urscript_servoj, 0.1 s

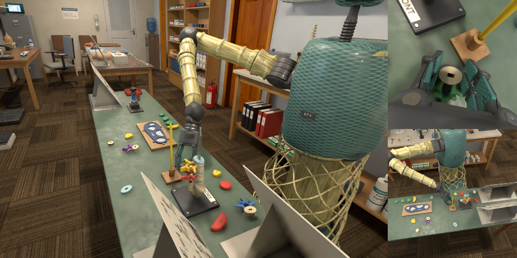R joints 125 60 28 129 51 29 53, 638 -257 771, 46 32 -83, 57 -82 0, 45. Torso joints 557. Base. Camera 1103 365 1316, -57 -70 -44, -78 62 3
servoj([2.1814, 1.0409, 0.4860, 2.2591, 0.8814, 0.5009, 0.9309])
rq_move(153)
set_torso([0.557])
set_base([0.000, 0.000, 0.0000])

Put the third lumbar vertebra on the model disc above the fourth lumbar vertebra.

rq_move(169)
set_base([0.000, 0.000, 0.0002])
